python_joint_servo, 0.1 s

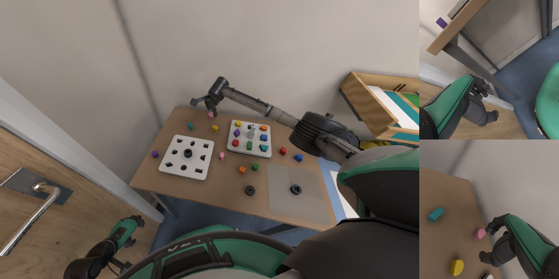R joints 60 32 -61 74 31 -64 30, 644 -207 880, 2 -23 -97, 99 12 -1, 47, tips 15 16 125, 24 78 125, 6 78 126, -10 40 66, -21 39 59. L joints -36 32 -7 108 34 -27 -20, 245 238 644, 0 1 -100, -88 47 1, 40, tips 15 -19 125, 21 -74 125, 4 -74 125, -12 -75 122, -27 -77 109. Torso joints 303. Base. Camera 105 -22 1352, 60 -19 -78, -28 -96 2
right.servo_j([1.039, 0.556, -1.061, 1.290, 0.537, -1.116, 0.525])
right.gripper.move(0.047)
right.move_thumb(0.015, 0.016, 0.125)
right.move_index(0.024, 0.078, 0.125)
right.move_middle(0.006, 0.078, 0.126)
right.move_ring(-0.010, 0.040, 0.066)
right.move_little(-0.021, 0.039, 0.059)
left.servo_j([-0.634, 0.561, -0.130, 1.888, 0.594, -0.476, -0.355])
left.gripper.move(0.040)
left.move_thumb(0.015, -0.019, 0.125)
left.move_index(0.021, -0.074, 0.125)
left.move_middle(0.004, -0.074, 0.125)
left.move_ring(-0.012, -0.075, 0.122)
left.move_little(-0.027, -0.077, 0.109)
torso.move(0.303)
base.move(0.000, 0.000, 0.000)

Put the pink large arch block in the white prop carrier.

right.servo_j([1.105, 0.407, -1.102, 1.058, 0.430, -1.158, 0.688])
right.move_index(0.024, 0.077, 0.125)
right.move_ring(-0.010, 0.040, 0.065)
left.servo_j([-0.636, 0.560, -0.128, 1.891, 0.593, -0.476, -0.355])
left.move_thumb(0.015, -0.019, 0.124)
left.move_index(0.021, -0.075, 0.125)
left.move_middle(0.004, -0.075, 0.125)
